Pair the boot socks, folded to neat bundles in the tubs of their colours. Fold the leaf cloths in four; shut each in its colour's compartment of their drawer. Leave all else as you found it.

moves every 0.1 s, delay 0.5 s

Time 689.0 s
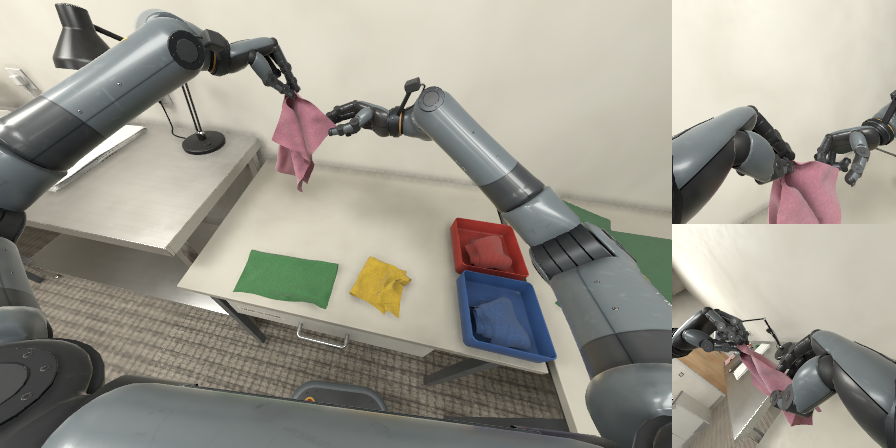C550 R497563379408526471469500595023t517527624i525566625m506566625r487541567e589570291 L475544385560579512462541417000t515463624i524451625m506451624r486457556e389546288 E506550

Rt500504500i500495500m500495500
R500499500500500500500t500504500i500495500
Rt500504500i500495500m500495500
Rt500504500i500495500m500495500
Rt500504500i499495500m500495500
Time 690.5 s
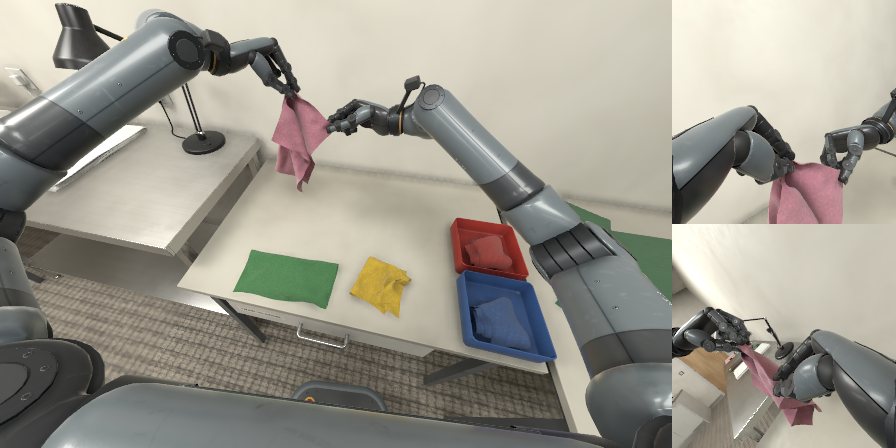C550 R497563379408527470469499595000t516538625i524551625m506550625r487541567e589570291 L475544385560579512462541417000t515463624i524451625m506451624r486457556e389546288 E506550

Rr500500497 L500500500500500499500
R502497498502502497500 L500502499499500499500
R504494496503504494500r500501497 L499505499497500498500
R506491495505505491500 L499508498495501497500e498499499
R507489493506506488500r500501498 L499510497495501497500e498500498
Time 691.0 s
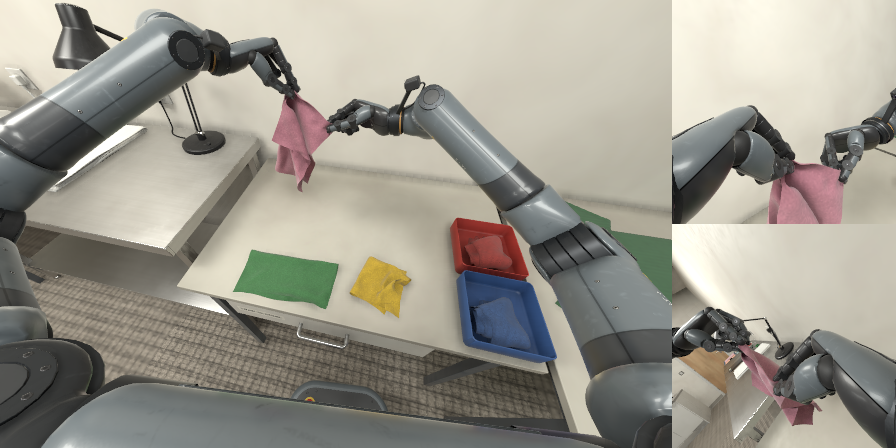C550 R497563379408527470469499595000t516539624i524550625m506548625r487541562e589570291 L475544385560579512462541417000t515463624i524451625m506451624r486457556e389546288 E506550

R507488493507507487500r500501499 L499510497495501497500
R506489494507507487500r500501499 L499511496494501496500
R504489494507507488500 L499511497493501496500
R503489494506507487500 L500512497493501496500
R501489494505507487500 L501512497494501495500
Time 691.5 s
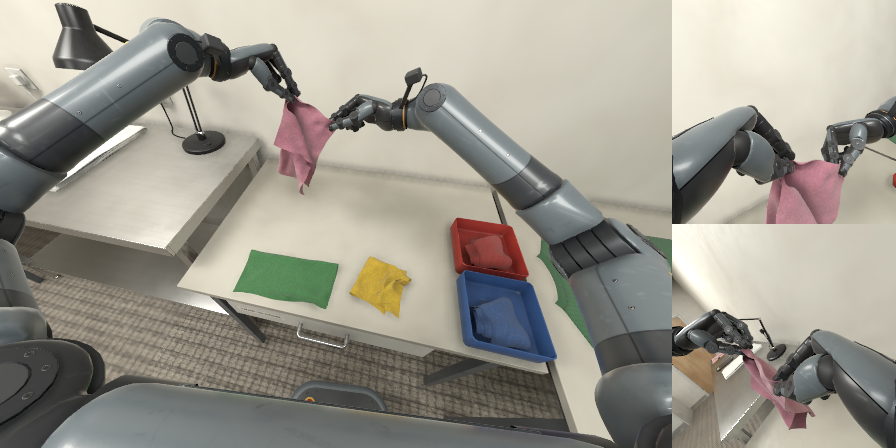C550 R499560377410538477475497597000t516539624i524550625m506548625r487542558e594566290 L475547384563577507462538416000t515463624i524451625m506451624r486457556e388546288 E506550

R500489495504507486500 L501513497494501493500
R499490495503507486500 L502513497493501492500
R499490496503507486500 L504515496492501492500
R499490496503506485500e495480505 L506516495493501492500
R498490496502506485500e493479506 L507514495493501492500
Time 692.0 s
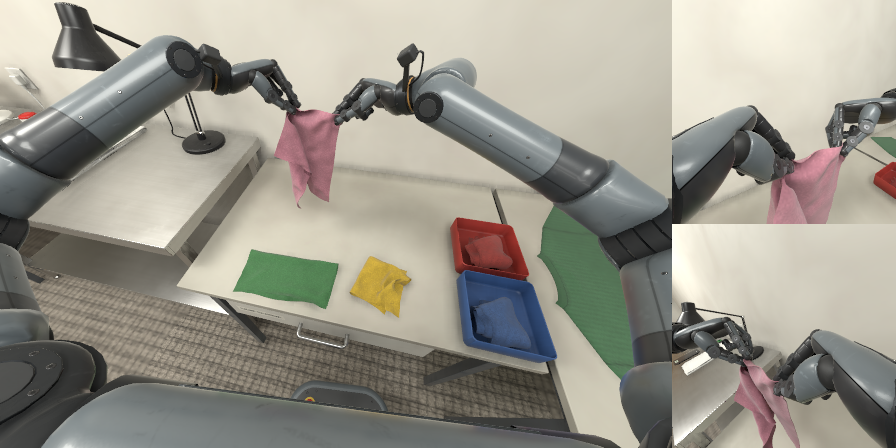C550 R502555375420560495486490599000t516539624i524550625m506548625r486543557e601554287 L475553382568573497463531412000t515463624i524451625m506451625r486457556e388548287 E506550

R498491495502507486500e490480507 L507513494493501492500
R497491495503507486500e489482507 L507513494493500491500
R498492496503506485500e488482507 L509511495493500491500
R498492497502506485500e485481508 L509510496492501492500
R497492498501506485500e483480508 L508507496493500492500
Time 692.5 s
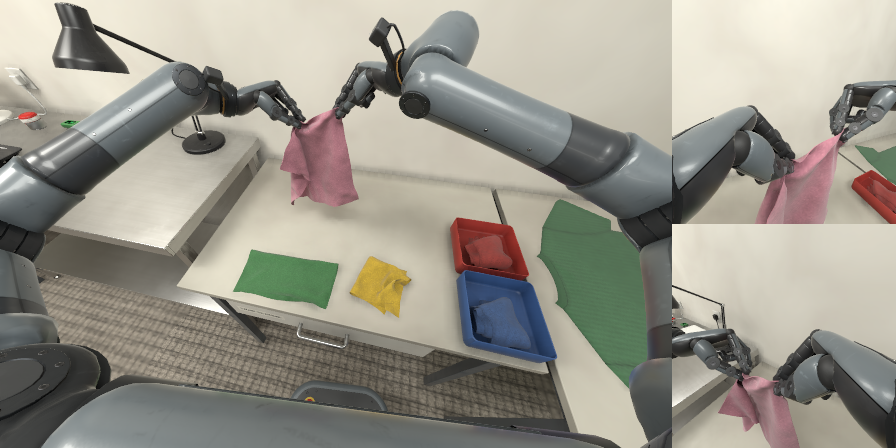C550 R502550373439579508495486599000t516539624i524550625m506548624r486543557e600545288 L477561380578561487466525409000t515463624i524451625m506451625r486457556e388554287 E506550

R497493498500506485500 L509507494494499492500
R496493497499506485500 L509505494494499491500
R497493497498506485500 L509505494494499491500
R497494497498506485500 L510505494494499491500
R497495498499506485500 L511504494494499492500
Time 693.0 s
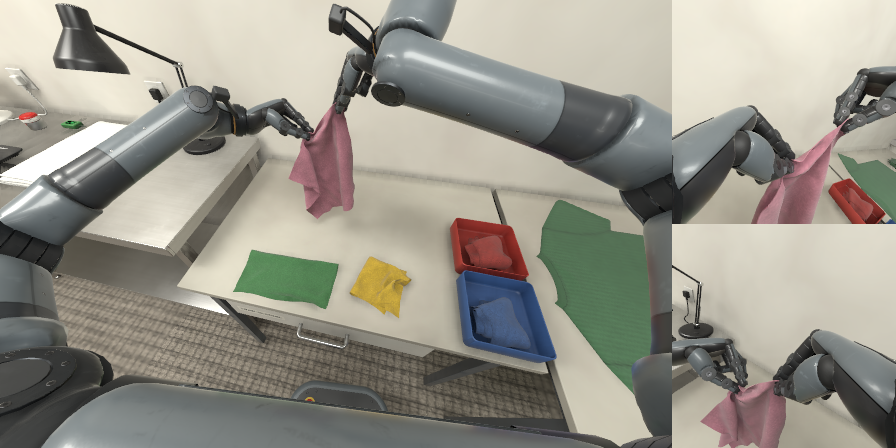C550 R502546371464592517504483598000t516539624i524550625m506548624r486543557e595535292 L482566377586546479468517407000t515463624i524451625m506451625r486457556e389561286 E506550

R497495498499506486500 L510503495495499493500
R497495498499505488500 L509503496495500493500
R497496498499503491500 L507502496496500494500
R498497499499502494500 L505501497498499496500
R500498499500502497500
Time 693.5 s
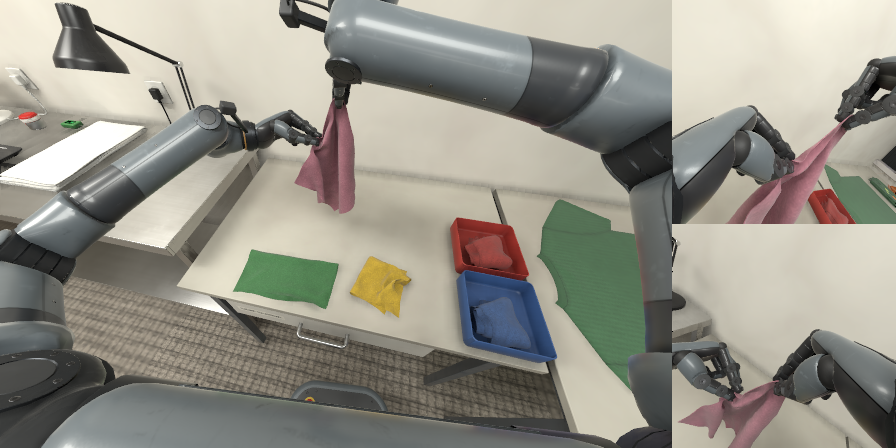C550 R501543370492598518510483598000t516539624i524550625m506547624r486543557e583525296 L487568374593528477473511404000t515463624i524451624m506451625r486457556e389566285 E506550

L502500499
hold
hold
hold
hold
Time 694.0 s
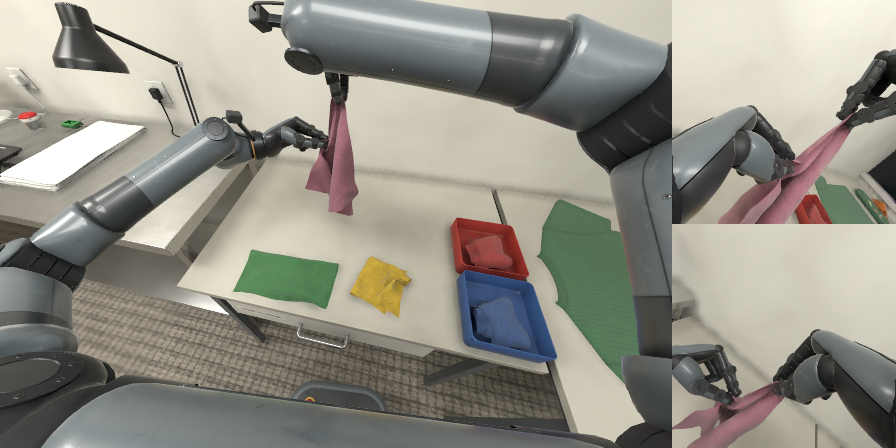C550 R500541369511598516514483598000t516539624i524550625m506547624r486543557e573519298 L491569372596517476475508404000t515463624i524451624m506451625r486457556e390570284 E506550

hold
hold
hold
hold
hold
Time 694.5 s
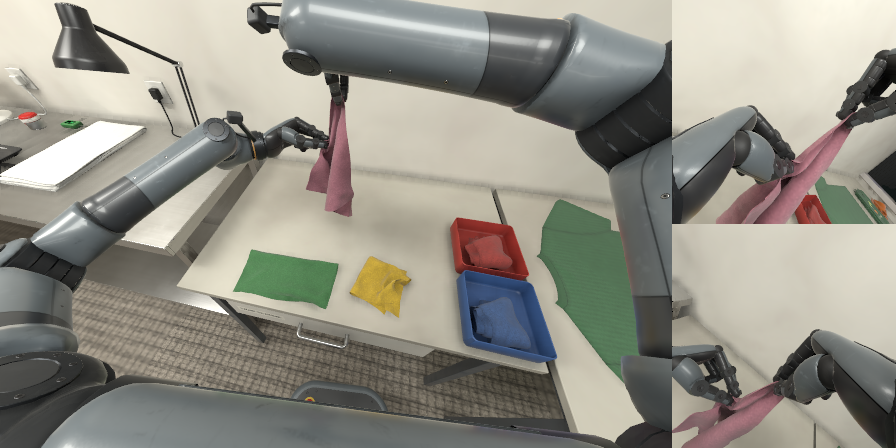C550 R500541369511598516514482597000t516539624i524550625m506547624r486543557e573519298 L492569372596517476475508404000t515463624i524451624m506451625r486457556e390570284 E506550

hold
hold
hold
hold
hold
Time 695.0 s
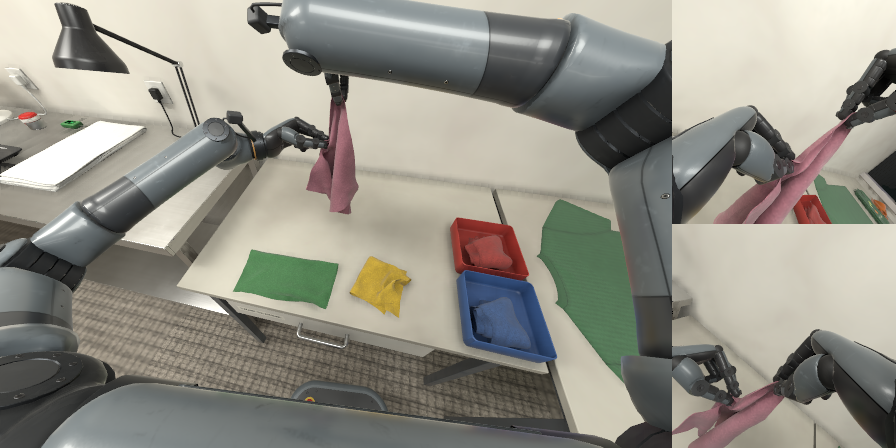C550 R500541369511598516514482597000t516539624i524550625m506547624r486543557e573519298 L492569372596517476475508404000t515463624i524451624m506451625r486457556e390570284 E506550

hold
hold
hold
hold
hold
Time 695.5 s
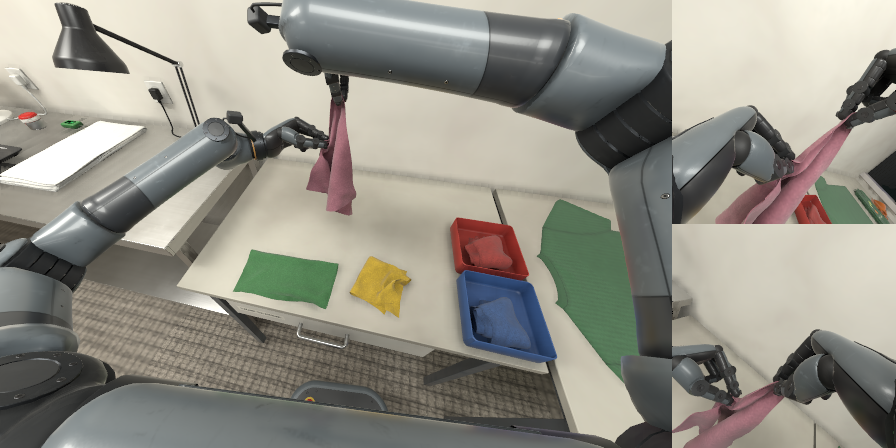C550 R501541369511598516514482597000t516539624i524550625m506547624r486543557e573519298 L492569372596517476475508404000t515463624i524451624m506451625r486457556e390570284 E506550

hold
hold
hold
hold
hold
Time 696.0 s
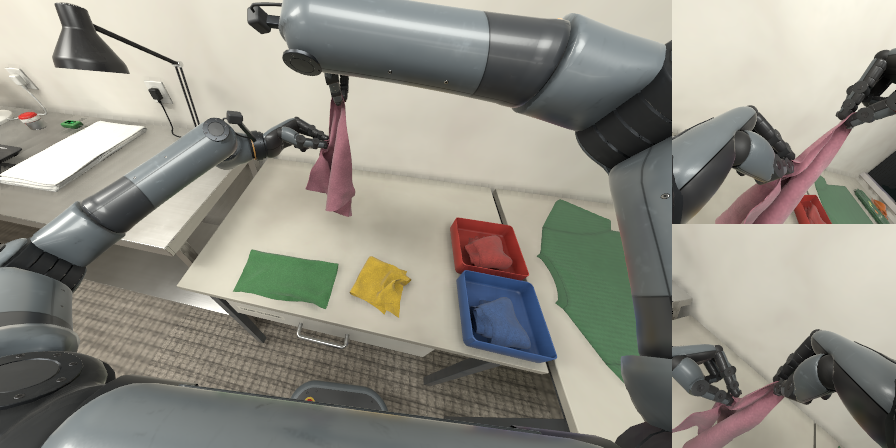C550 R501541369511598516514482597000t516539624i524550625m506547624r486543557e573519298 L492569372596517476475508404000t515463624i524451624m506451625r486457556e390570284 E506550

hold
hold
hold
hold
hold
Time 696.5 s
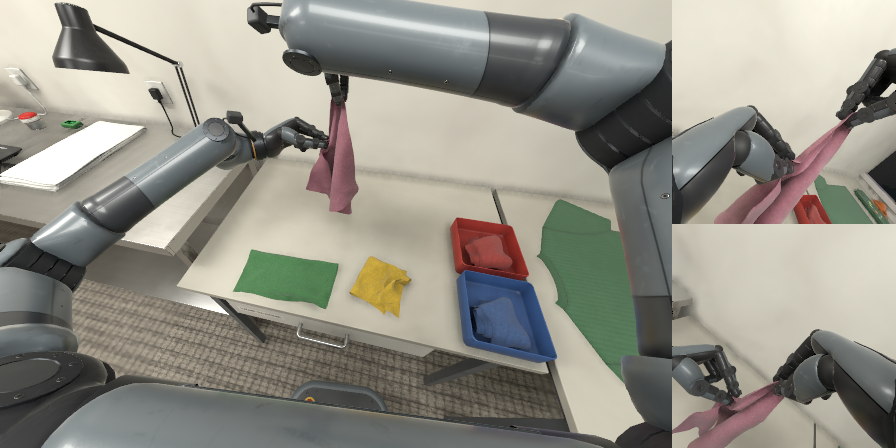C550 R500541369511598516514482597000t516539624i524550625m506547624r486543557e573519298 L492569372596517476475508404000t515463624i524451624m506451625r486457556e390570284 E506550

hold
hold
hold
hold
hold
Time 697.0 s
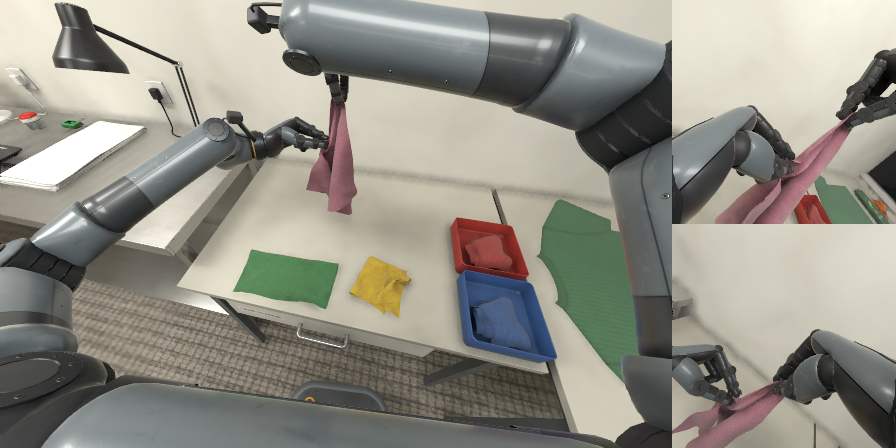C550 R500541369511598516514482597000t516539624i524550625m506547624r486543557e573519298 L492569372596517476475508404000t515463624i524451624m506451625r486457556e390570284 E506550

hold
hold
hold
hold
hold
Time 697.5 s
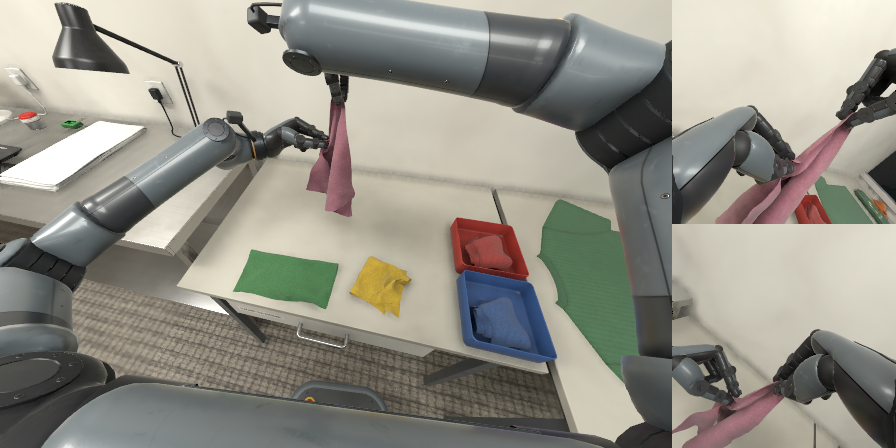C550 R500541369511598516514482597000t516539624i524550625m506547624r486543557e573519298 L492569372596517476475508404000t515463624i524451624m506451625r486457556e390570284 E506550

hold
hold
hold
hold
Lt504477491i499510496m500509495r500500501
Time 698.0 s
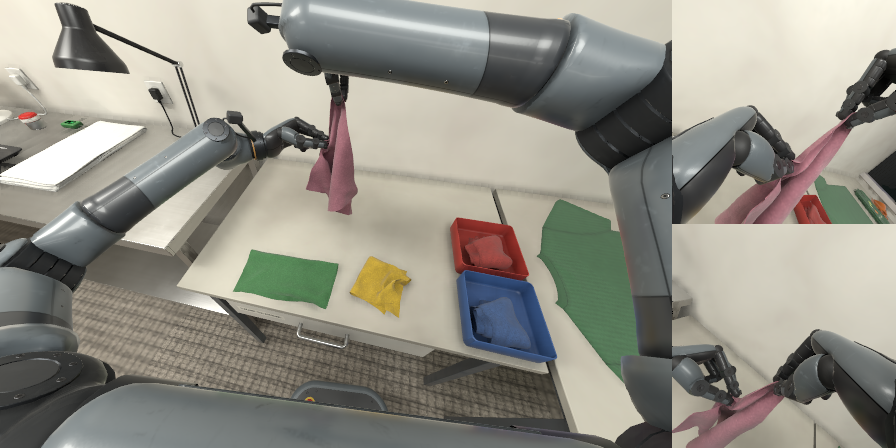C550 R500541369511598516514482597000t516539624i524550625m506547624r486543557e573519298 L492569372596517476475508404000t515463624i524451624m506451625r486457556e390570284 E506550

Lt503489496i500501499m500500498r500501505
Lt502501499i501490501m500491499r500502509
Lt502505500i501488501m500489500
Lt502506500i501491498m500489500r500501505
R500500500 Li501493499m500495501r500500503
Lt500501500i500497500
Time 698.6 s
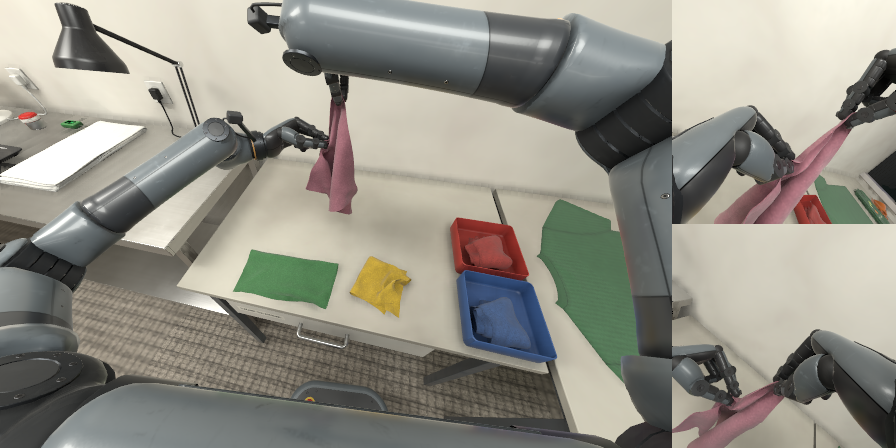C550 R500541369511598516514482597000t516539624i524550625m506547624r486543557e573519298 L492569372596517476475508404000t515463624i524451624m506451625r486457556e390570284 E506550

Lt499501500r500500501
Lt499506500i501495500m500495500
hold
Lm500495500
hold
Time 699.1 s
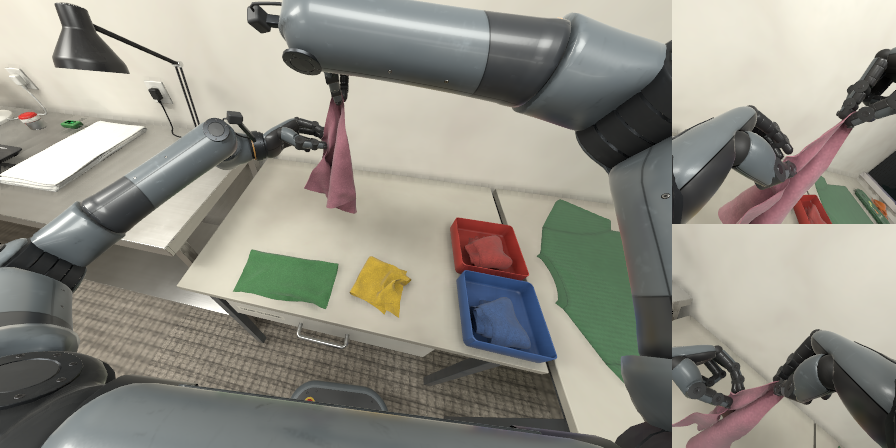C550 R500541369511598516514482597000t516539624i524550625m506547624r486543557e573519298 L492569372596517476475508404013t517468623i525439624m506438624r487460566e390570284 E506550

L500500500
hold
hold
hold
hold
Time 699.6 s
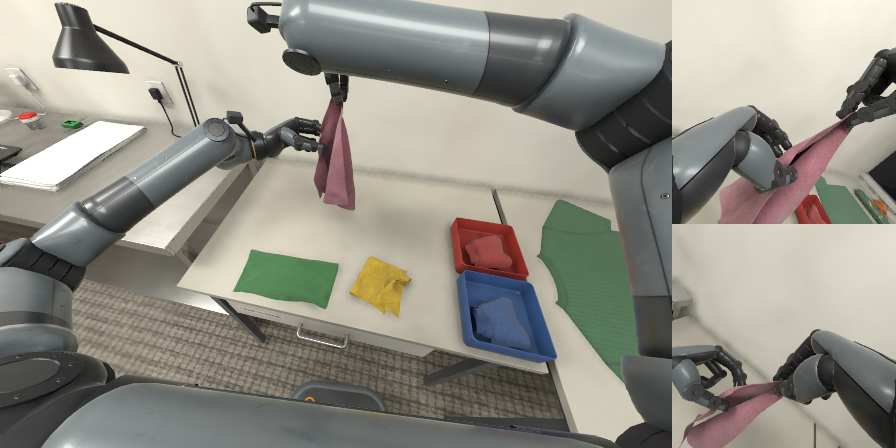C550 R500541369511598516514482597000t516539624i524550625m506547624r486543557e573519298 L492569372596517476475508404024t516473623i525433624m506433625r487459567e390570284 E506550

hold
hold
L494499501t500501500i500499500
L488498503t500502500i500498500m500498499
L482498504i500498500
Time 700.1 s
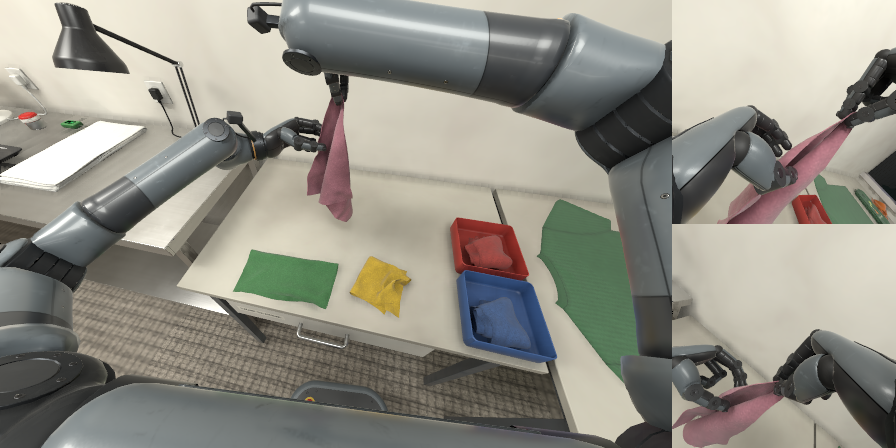C550 R500541369511598516514482597000t516539624i524550625m506547624r486543557e573519298 L492569372596517476475508404025t516474623i525433624m506432625r487459567e390570284 E506550

L479500505m500498500e497500496
L478503505
L479504505500501501500t501501500i500499500
L480509504
L479513504500500501500
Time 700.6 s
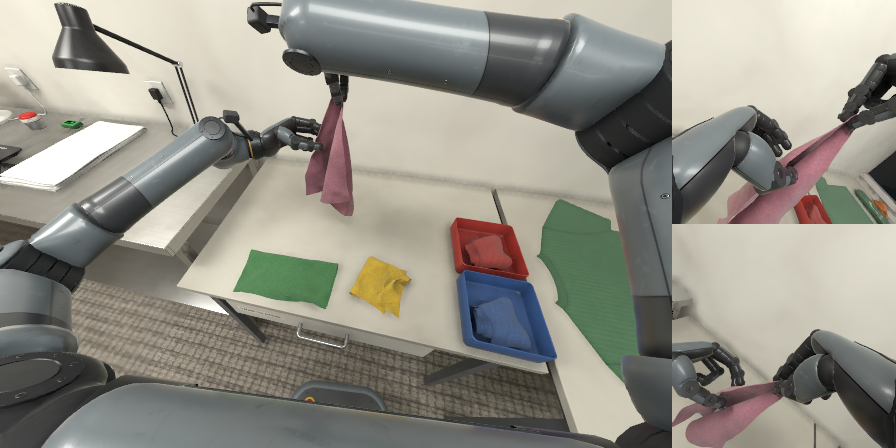C550 R500541369511598516514482597000t516539624i524550625m506547624r486543557e573519298 L489568372596517477475508404026t516474623i525432624m506432625r487459567e390571284 E506550

L480517504t500501500
L482518504500500501500
L484519503
L485521502500500501500i500499500
L487521502500500502500
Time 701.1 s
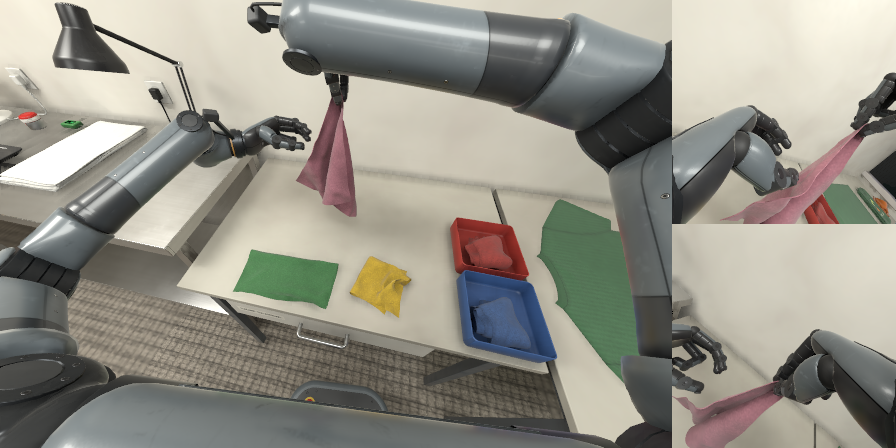C550 R500541369511598516514482597000t516539624i524550625m506547624r486543557e573519298 L478570375595518476474507404030t517476623i526430624m506430625r487459567e389572281 E506550

L490519502
L492520500500500502500e502504499
L493522500e501503499
L494520500500500502500e502505499
L496518500e503507499
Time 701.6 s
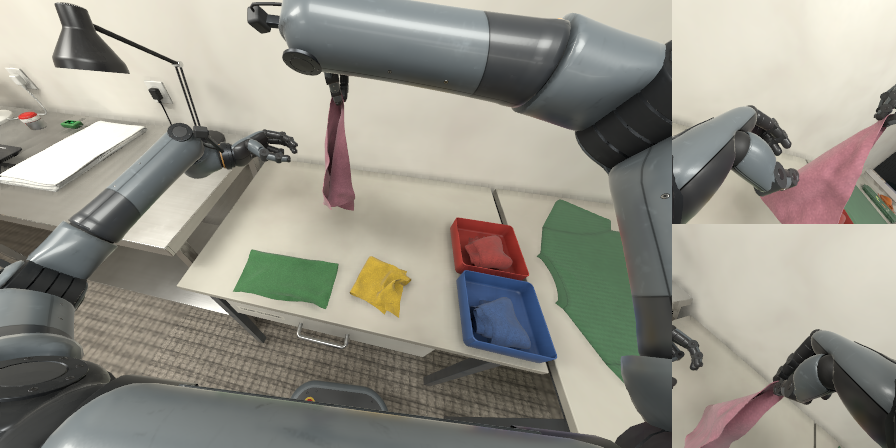C550 R500541369511598516514482597000t516539624i524550625m506547624r486543557e573519298 L468581377595520476474507404031t517477623i526430624m506430625r487459567e390577279 E506550

L497515500501500501500e503505499
L499512499
L500506499
hold
hold
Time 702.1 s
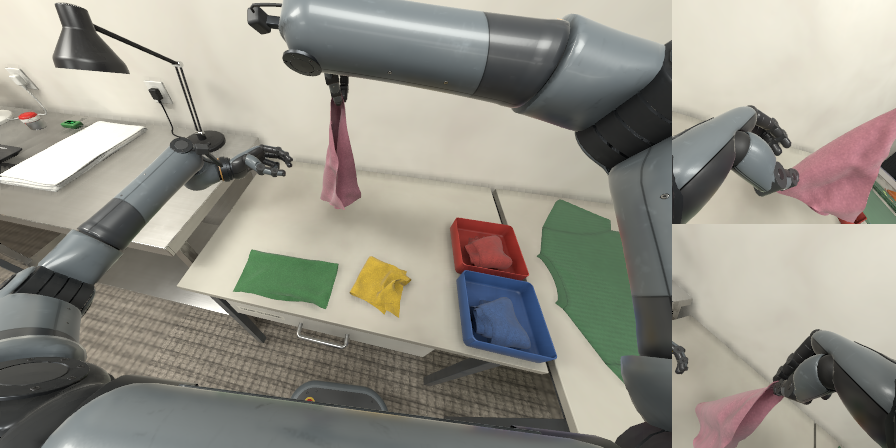C550 R500541369511598516514482597000t516539624i524550625m506547624r486543557e573519298 L463592377594523476474506404031t517477623i526429624m506430625r487459567e391580278 E506550

hold
hold
hold
hold
hold
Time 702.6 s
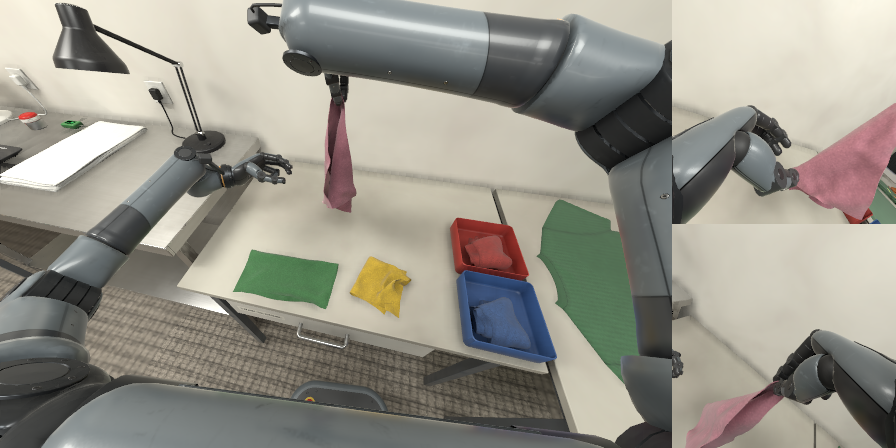C550 R500542369511598516514482597000t516539624i524550625m506547624r486543557e573519298 L463597377594524476474507404031t517477623i526429624m506430625r487459567e392582278 E506550

hold
hold
hold
hold
hold
